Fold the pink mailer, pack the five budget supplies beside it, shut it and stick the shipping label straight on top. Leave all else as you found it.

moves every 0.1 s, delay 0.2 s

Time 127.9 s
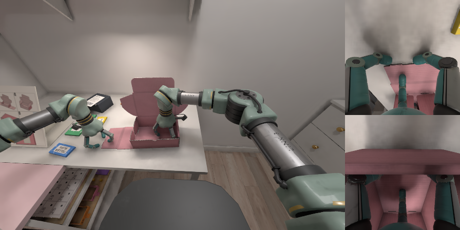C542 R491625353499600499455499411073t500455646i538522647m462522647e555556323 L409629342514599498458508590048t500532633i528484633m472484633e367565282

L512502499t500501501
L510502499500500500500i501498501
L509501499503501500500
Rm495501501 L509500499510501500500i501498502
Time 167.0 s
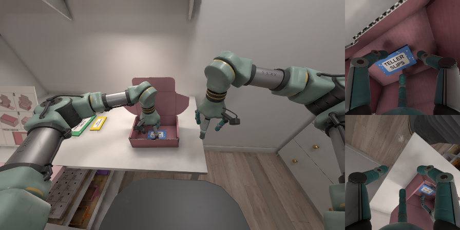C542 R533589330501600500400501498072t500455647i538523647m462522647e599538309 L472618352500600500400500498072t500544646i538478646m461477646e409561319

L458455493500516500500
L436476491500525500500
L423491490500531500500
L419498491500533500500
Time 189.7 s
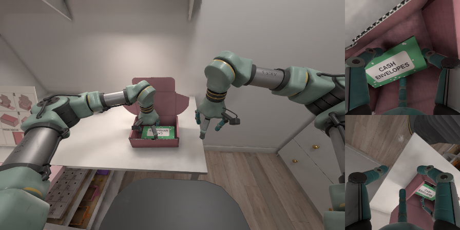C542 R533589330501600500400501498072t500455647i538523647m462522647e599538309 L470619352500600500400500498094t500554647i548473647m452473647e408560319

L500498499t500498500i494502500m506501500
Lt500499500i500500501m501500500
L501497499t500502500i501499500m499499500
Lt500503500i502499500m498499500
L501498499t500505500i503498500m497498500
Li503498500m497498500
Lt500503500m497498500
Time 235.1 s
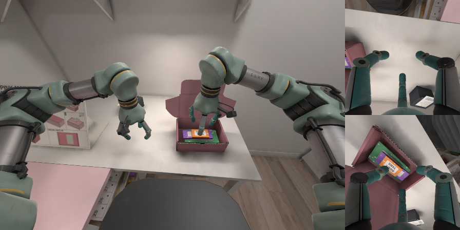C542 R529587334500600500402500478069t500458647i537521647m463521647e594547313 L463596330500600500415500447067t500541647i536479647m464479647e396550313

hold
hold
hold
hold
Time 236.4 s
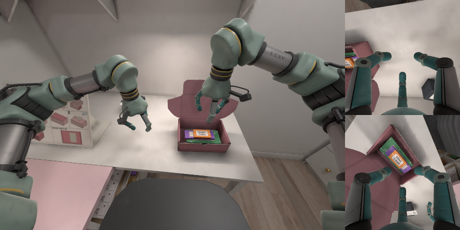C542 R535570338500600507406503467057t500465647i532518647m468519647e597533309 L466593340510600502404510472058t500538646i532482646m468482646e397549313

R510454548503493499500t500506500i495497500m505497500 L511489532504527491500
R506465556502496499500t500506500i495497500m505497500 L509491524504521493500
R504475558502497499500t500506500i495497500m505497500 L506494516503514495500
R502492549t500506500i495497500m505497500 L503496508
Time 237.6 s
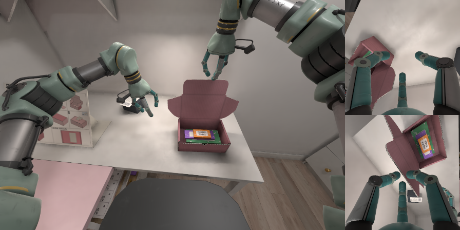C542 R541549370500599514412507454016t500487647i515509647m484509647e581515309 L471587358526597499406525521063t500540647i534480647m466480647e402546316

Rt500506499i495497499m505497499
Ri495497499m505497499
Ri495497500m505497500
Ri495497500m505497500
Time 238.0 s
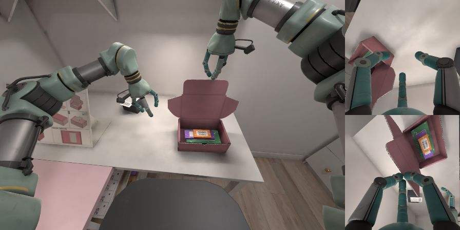C542 R541549370500599514412507454003t500494647i510506647m490506647e581515309 L471587358526597499405525521063t500540647i534480647m466480647e403546316

Rt500501499i497498499m504498499
R499499498t500509495i490494493m510494493 L500499498
Rt500518489i479487484m521488484
Rt500527482i469482473m530482473
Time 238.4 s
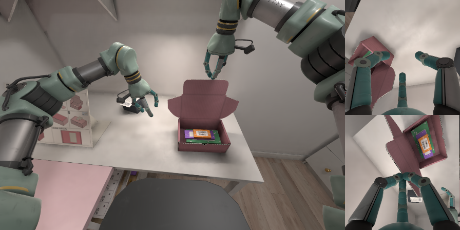C542 R541549370500599514412507454000t500494647i508504648m493504648e581515309 L471587358526597499405525521063t500540647i534480647m466480647e403546316

Rt500528480i468481470m532481470
Rm531481471
Ri469481471
hold
R500501499
R501504499t500526481
R501507499
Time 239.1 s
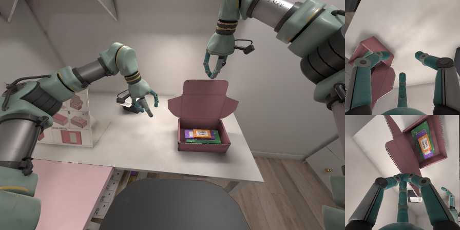C542 R541549370500599514412507454000t500496646i505504646m495504646e581515309 L471587358526597499405525521063t500540647i534480647m466480647e402546316

R501509499
R501508496
R500505490
R500503484
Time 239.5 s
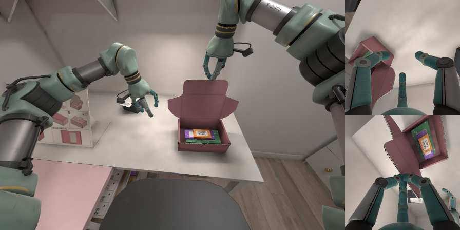C542 R541552370500599514412507454000t500496646i505504646m495504646e582517310 L471587358526597499405525521063t500540647i534480647m466480647e402546316

R500503480
R500504479
R499506482501500500500
R499509486502499500500
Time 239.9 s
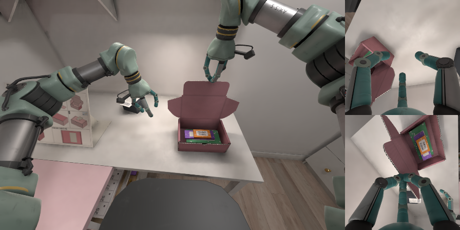C542 R541552366500599515412507454000t500496646i505505646m495504646e585517309 L471587358526597499406525521063t500540647i534480647m466480647e402546316

R500512490502499500500e510515502
R500517485503500500500
R500523473505500500500
R499529468506500500500
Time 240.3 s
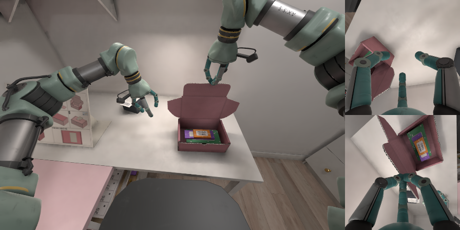C542 R541553361500598519412509453000t500496646i505505646m495504646e591520308 L471587358526597500405525521063t500540647i534480647m466480647e403547317

R500531472
R500528478503500500500
R500529480504500500500
R500530483506500500500
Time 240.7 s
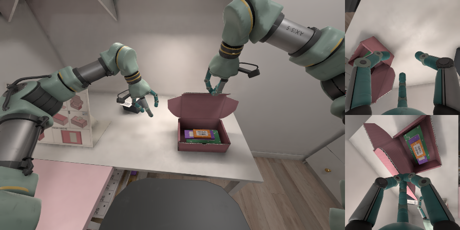C542 R540560353500597525412512454000t500496646i505505646m495505646e597525306 L471587358526597499405525521063t500540647i534480647m466480647e402547316

R501530488508500500500
R501529494508500500500
R501527499509500499500
R501525503509500499500
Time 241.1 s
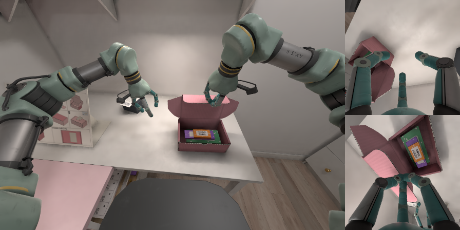C542 R541571348500594533412516455000t500496646i505505646m495505646e603534306 L471587358526597499405525521063t500540647i534480647m466480647e402546316

R501524505509500499500
R501519505507500500500
hold
hold
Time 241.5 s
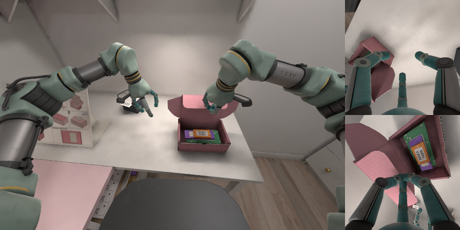C542 R541578350501591541412521457000t500496646i505505646m495505646e605539306 L471587358526597499405525521063t500540647i534480647m466480647e402546316

R500501500
hold
hold
hold
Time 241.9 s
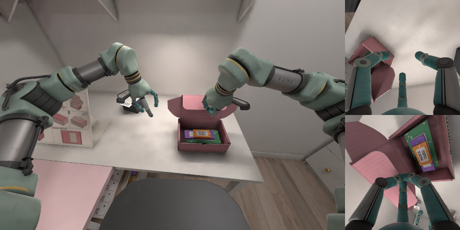C542 R541580350501590543412522457000t500496646i505505646m495505646e606542306 L471587358526597499405525521063t500540647i534480647m466480647e402546316

R500492495498501500500
R500483490496501500500
R499473487493501500500t500524483i471482474m528482474
R498468486491501500500t500519488i477485481m523485482
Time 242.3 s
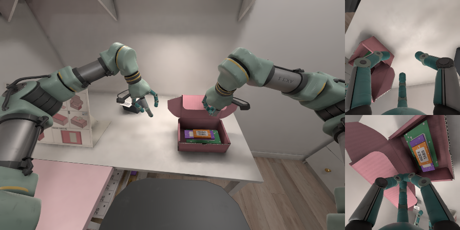C542 R541579350501590543412521458000t500496646i505505646m495505646e606542306 L471587358526597499405525521063t500540647i534480647m466480647e402546316

R498467482490500501500t500520487i475484480m524484480
R501470479491501501500t500521486i475484479m525484479
R522488477492504505500t500524484i472483476m528483476
R546507477491508509500t500526482i470481472m530481472
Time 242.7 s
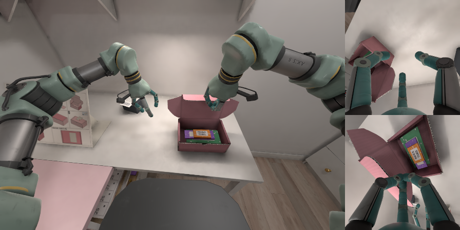C542 R540570345501594533411517456000t500496646i505505646m495504646e604534305 L471587358526597499405525521063t500540647i534480647m466480647e402546316

R565522478490511512500t500526481i469481471m531481471
R571527480489512514500
R571526484489512514500
R569525490488512514500
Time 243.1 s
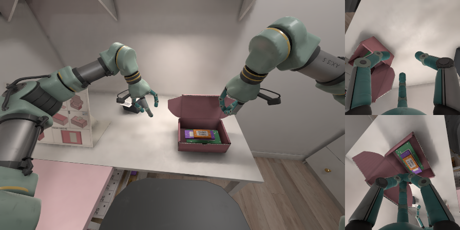C542 R557573337493597522406501465000t500496646i505505646m495505646e620540293 L471587358526597499405525521063t500540647i534480647m466480647e402546316

R566522507487511513500
R562519526487509513500 L500499501
R554516542488507513500 L504499510501500498500
R545514551491506512500 L510499520502501495500
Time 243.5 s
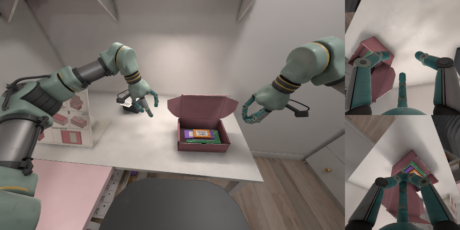C542 R577580336480597511404483477000t500496646i505505646m495505646e630548281 L471587358526597499405525521063t500540647i534480647m466480647e402546316

R529510552496504510500 L515498527504501493500
R514507551501502508500 L517498530504501492500
R502503548504501506500 L517498530505500492500
R495502546506500505500 L516498529505500492500
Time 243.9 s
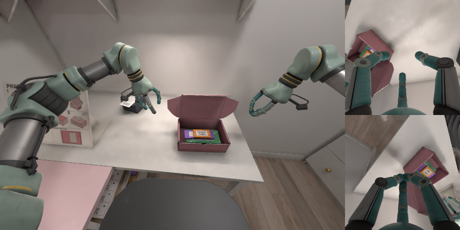C542 R591585354466594503407466486000t500496646i505505646m495505646e626550286 L476587366532595502407530522063t500540647i534480647m466480647e406548318

R493501542506500504500 L515499527505500493500
R494501537506500504500 L513499524504501494500
R496501528504500503500 L511499517503501495500
R497500519503500502500 L507498511
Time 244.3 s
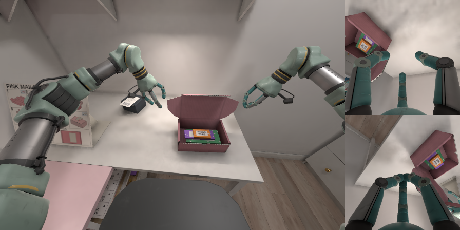C542 R590586369460591508409462483000t500496646i505505646m495505646e618550295 L482587376539592506410537524063t500540647i534480647m466480647e413550321

R498499510502500501500 L504498505501500498500
hold
hold
hold
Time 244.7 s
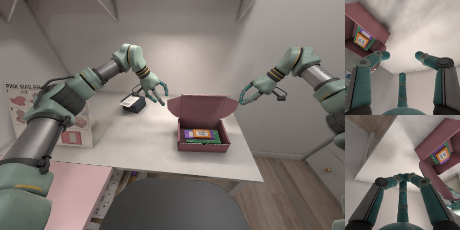C542 R590587374458590511410460482000t500496646i505505646m495505646e615549299 L484586379542590507412539525063t500540647i534480647m466480647e415550322

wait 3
R498498499 L498499499
hold
hold
R498498498
hold
